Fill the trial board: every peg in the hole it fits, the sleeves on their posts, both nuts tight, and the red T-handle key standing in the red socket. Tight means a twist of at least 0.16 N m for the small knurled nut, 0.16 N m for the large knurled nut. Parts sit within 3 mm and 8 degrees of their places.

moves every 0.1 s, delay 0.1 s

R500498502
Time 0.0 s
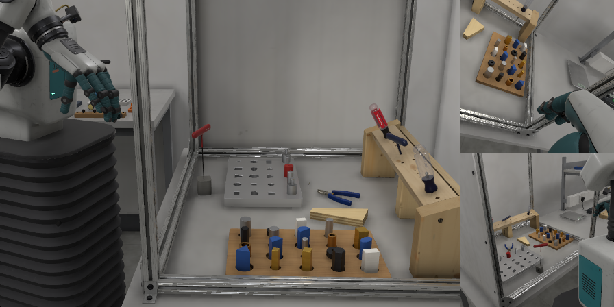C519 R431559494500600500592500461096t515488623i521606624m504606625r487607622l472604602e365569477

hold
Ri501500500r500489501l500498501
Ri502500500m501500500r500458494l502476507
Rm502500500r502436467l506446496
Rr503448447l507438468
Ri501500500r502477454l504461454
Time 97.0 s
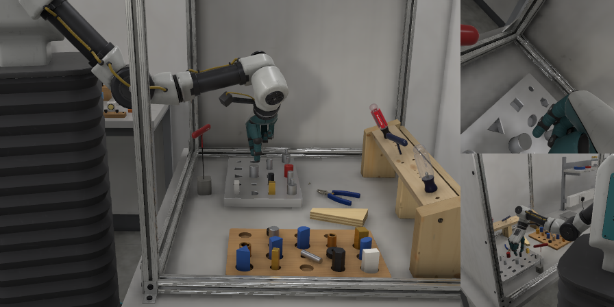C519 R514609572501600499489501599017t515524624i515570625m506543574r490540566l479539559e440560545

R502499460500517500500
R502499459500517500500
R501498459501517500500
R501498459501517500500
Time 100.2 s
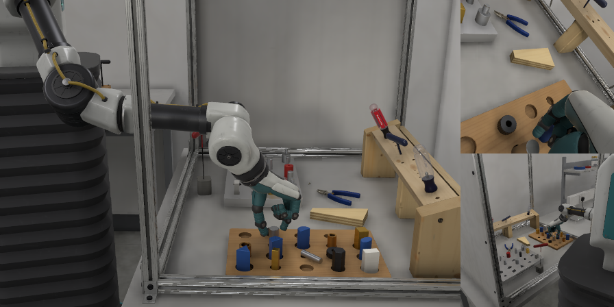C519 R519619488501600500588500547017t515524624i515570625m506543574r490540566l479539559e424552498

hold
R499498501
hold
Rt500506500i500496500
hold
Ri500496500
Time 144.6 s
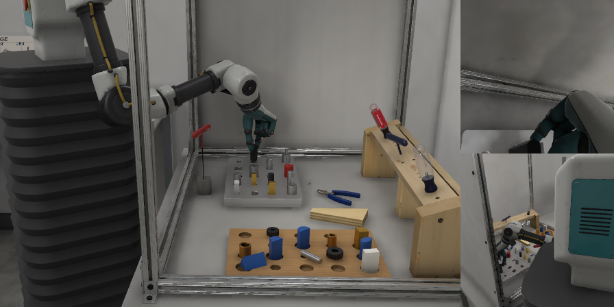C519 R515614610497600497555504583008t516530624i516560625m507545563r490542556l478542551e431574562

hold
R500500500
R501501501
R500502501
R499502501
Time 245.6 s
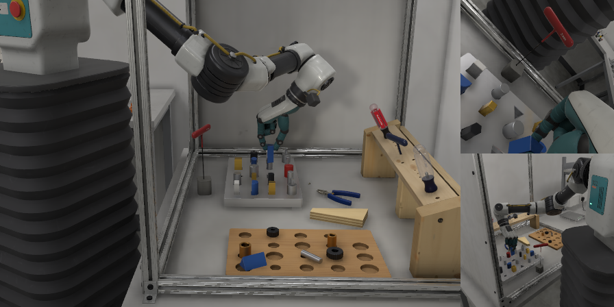C519 R524605581497598517400496503003t515534624i516559626m507545562r490543556l478542551e491547524

hold
hold
hold
hold
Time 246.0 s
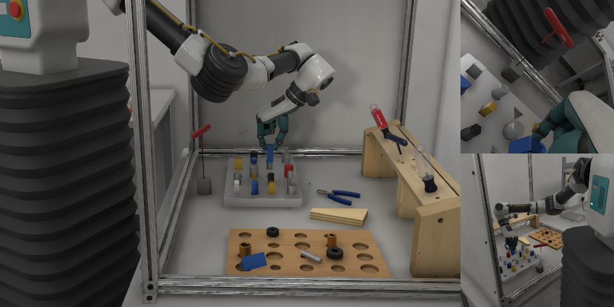C519 R524605580497598517400496503003t515534624i516559626m507545562r490543556l478542551e491547524

R500504499500501500500
R500510498500502500500
R499514499
R498513500
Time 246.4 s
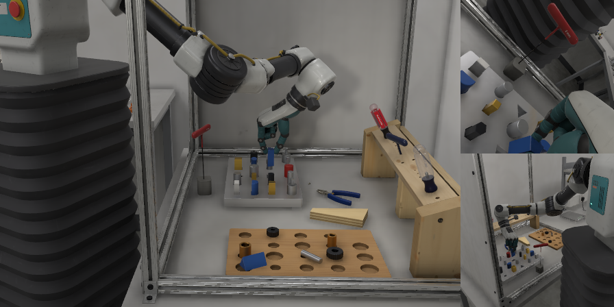C519 R525609580497598518400496505003t515534624i516559626m507545562r490543556l478542551e490548525

R498512500
R499510500
R499505501
hold
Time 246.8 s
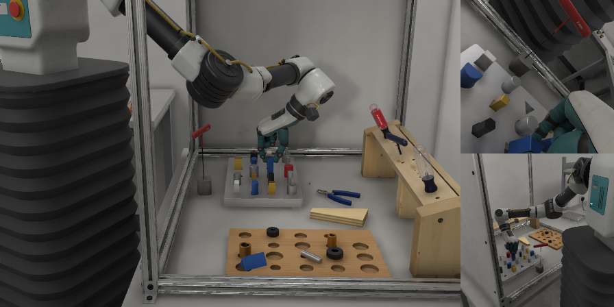C519 R524614580497598518400496505003t515534624i516559626m507545562r490543556l478542551e489551528

hold
hold
R499500500
R499502500
R499503500
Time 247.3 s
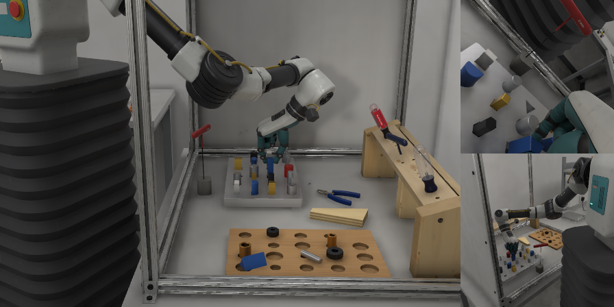C519 R524615580497598517400496505003t515534624i516559626m507545562r490543556l478542551e489551528

R499502500
R499502500
R498503500
R498505500
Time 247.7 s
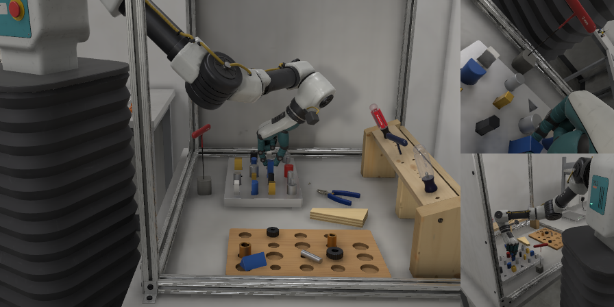C519 R524616580497598518400496505003t515534624i516559626m507545562r490543556l478542551e488552529

R499505500500500499500
R500505500
R499505500
hold
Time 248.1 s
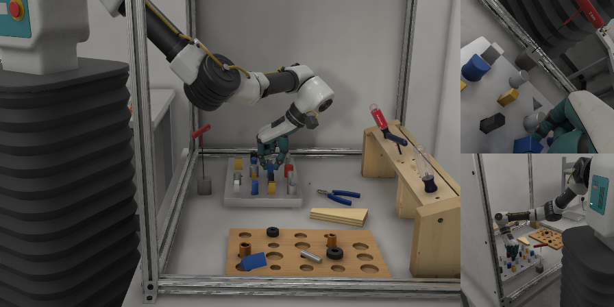C519 R524619580498598518400497505003t515534624i516559626m507545562r490543556l478542551e487553530

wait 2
Rt501511497i502488496
Rt500504499i500496499
Rt500499500i500501500
R499499500t500497500i500503500
Rt500496500i499504500
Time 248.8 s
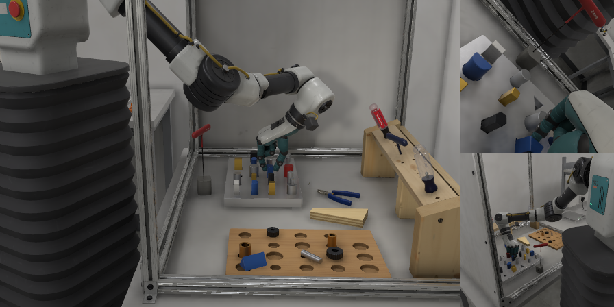C519 R524619580498598518400497505006t515532624i515561626m507545562r490543556l478542551e487553531

hold
Rm500500502r500499501l500499501
Rm500497504r500499502l501498504
Rm500499505r500498506l500499503
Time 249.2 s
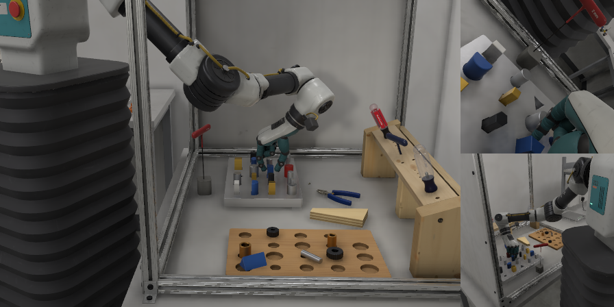C519 R524620580498598518400497505010t515529624i515565626m507545564r490542557l478541552e487553531

Ri500500499m500499508r500499504l501498505
Rr500497504l500499503
Rr500498504l500500503
Rm500500502l500500502
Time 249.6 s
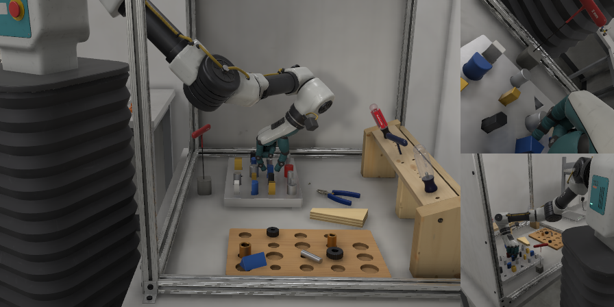C519 R524620580498598518400497505010t515529624i515565625m507543572r490539563l478540557e487553531

R499497500i500499500m499500502
R499491500r500501502l501499502
R499484500m500500502
R499476501500501500500
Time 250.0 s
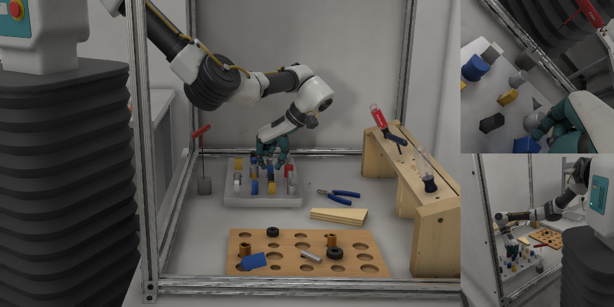C519 R524617580498598518400497505010t515529624i515564625m506543573r490540565l479539559e488552529

R499472501501502500500
R500475504501506499500
R501483507501510499500
R502492511502513498500
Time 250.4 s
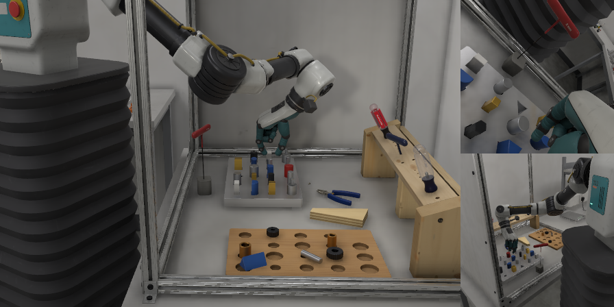C519 R525607581501598518401498513009t515529624i515564625m507543574r490540566l479539559e491546522

R503497512503514498500
R504498513503516497500
R503499512503516497500
R503499513503517497500
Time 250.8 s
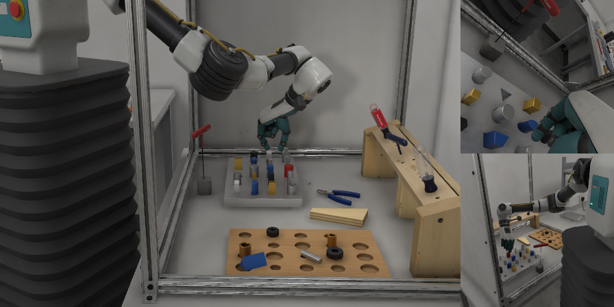C519 R527607587509597521406501535009t515529624i515564625m507543574r490540566l479539559e491544518

R504499513503517497500
R504498514503517497500
R503498514503517497500
R503499514503517497500
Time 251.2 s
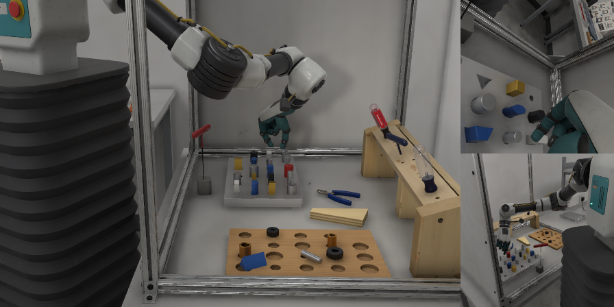C519 R530607592518596521418503557009t515529624i515564625m507543574r490540566l479539559e490543514

R503499514503516497500
R503499514502516496500
R504499514502517496500
R503500514503517497500
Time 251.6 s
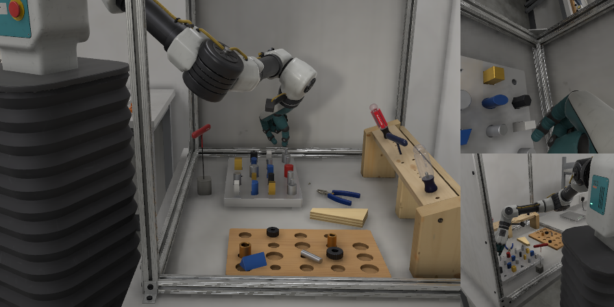C519 R532607598528594519434504575009t515529624i515564625m507543574r490540566l479539559e488544512

R503499514503517497500
R503499515502517497500
R504499515502517496500
R504499515503516496500
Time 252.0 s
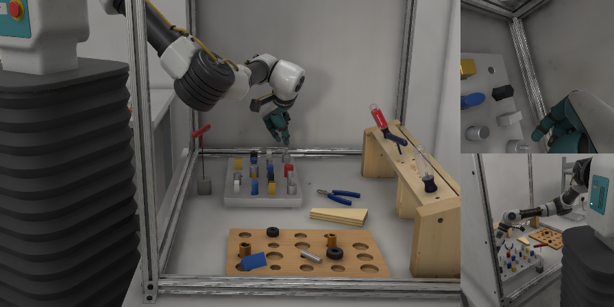C519 R534607603535593514455504589009t515529624i515564625m507543574r490540566l479539559e483551514

R503499514503516497500
R503499514503517497500
R503499514502516497500
R503499512502514497500
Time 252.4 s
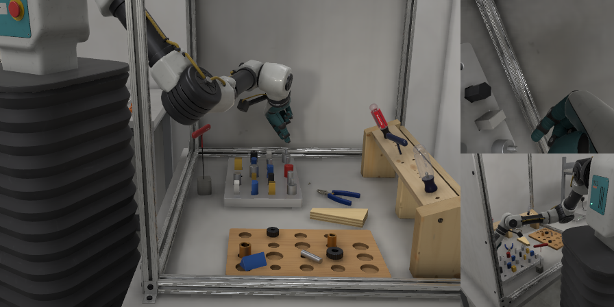C519 R536607609541591508478501597009t515529624i515564625m507543574r490540566l479539559e475559519

R502499510501511497500
R501499507501508498500
R501499506501506498500
hold
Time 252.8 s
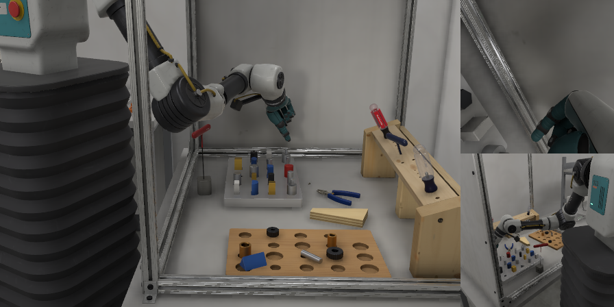C519 R538607612545589504491500600009t515529624i515564625m507543574r490540566l479539559e471564524

hold
R499498500
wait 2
B500500495
B501499485
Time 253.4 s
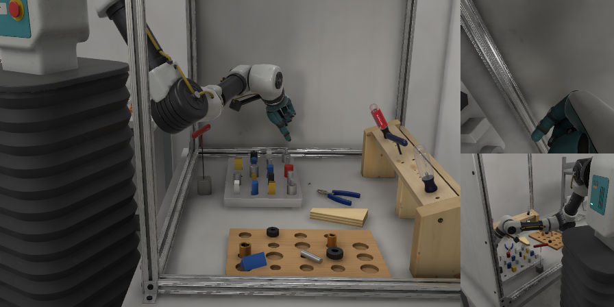C519 R538607612545589504491500600009t515529624i515564625m507543574r490540566l479539559e470564524

B501499474
B501499464
B502498454
B503498445
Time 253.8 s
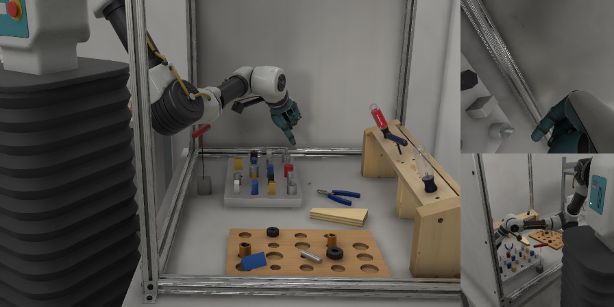C519 R542607599546589500500500600009t515529624i515564625m507543574r490540566l479539559e466564516

B503498438
B503497431
B503496425
B503497421
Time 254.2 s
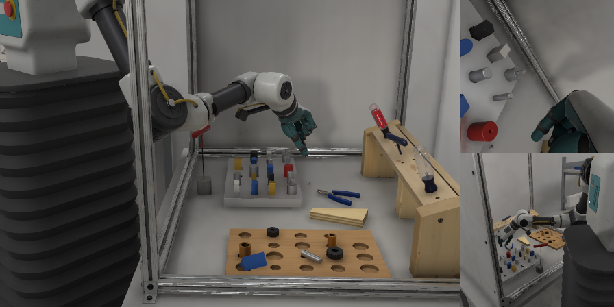C519 R547607570545589491519500598009t515529624i515564625m507543574r490540566l479539559e456564503

B503497419
B503497419
B503496420
B503497423
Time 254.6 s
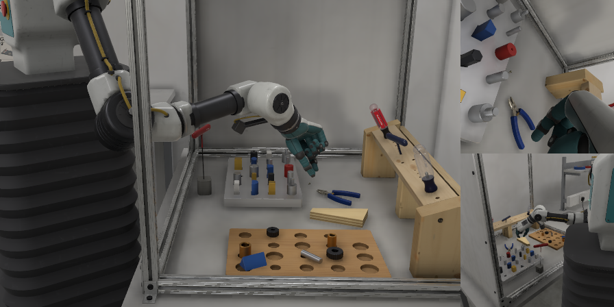C519 R545607533541589481542500591009t515529624i515564625m507543574r490540566l479539559e441564489

B503497426
B503497432
B503497438
B502498446
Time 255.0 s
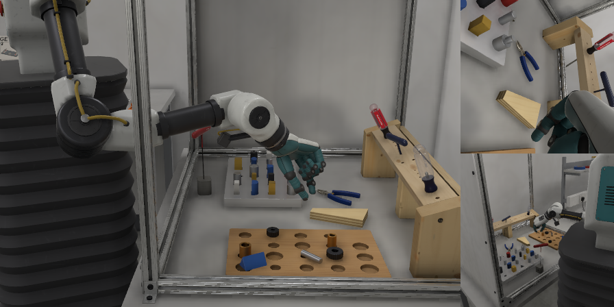C519 R536607501537589473560500580009t515529624i515564625m507543574r490540566l479539559e425564481

B502499456
B502499465
B501499475
B500499486
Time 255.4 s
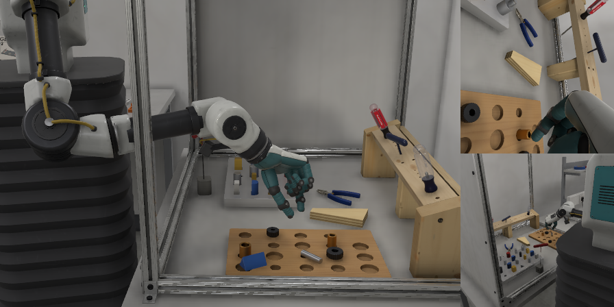C519 R527607484533589468570500572009t515529624i515564625m507543574r490540566l479539559e416564478

hold
hold
hold
R502501500498501498500t500498500i500502500 B500500500
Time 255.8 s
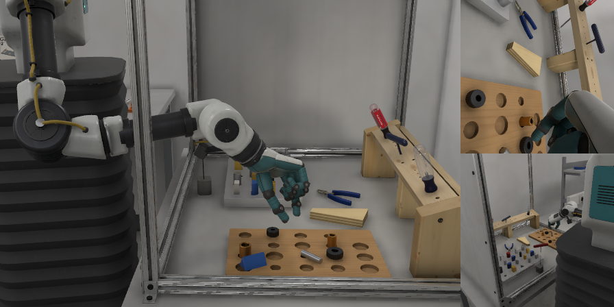C519 R526607482532589468571500571009t515529624i515564625m507543574r490540566l479539559e416564478

R504505499496501496500
R506509498493502494500
R508511497491502492500
R509514496490503491500
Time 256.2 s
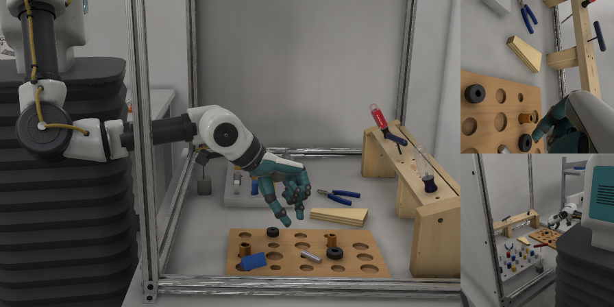C519 R528610480537584461572500569012t515527624i515566625m507543574r490540566l479539559e415568484

R510515496489503490500
R508516497490502491500
R506517498493501493500
R503515499496501496500
